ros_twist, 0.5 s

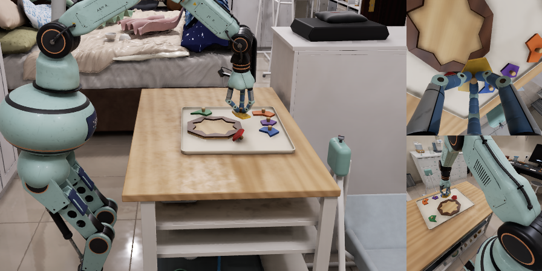R 596 -29 93, 5 14 -99, 96 26 9, 9, tips 0 -14 144, 10 5 146, -12 6 146. Base. Camera 368 -1632 661, 5 92 -39, 100 -5 1

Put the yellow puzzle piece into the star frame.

twist: {linear: {x: -0.055, y: 0.062, z: -0.009}, angular: {x: 0.00, y: 0.00, z: 0.66}}
gripper: {position: 0.000}
thumb: {thumb_x: 0.000, thumb_y: 0.000, thumb_z: 0.000}
index: {index_x: 0.000, index_y: 0.000, index_z: 0.000}
middle: {middle_x: 0.000, middle_y: 0.000, middle_z: 0.000}
cmd_vel: {linear: {x: 0.000, y: 0.000}, angular: {z: 0.000}}
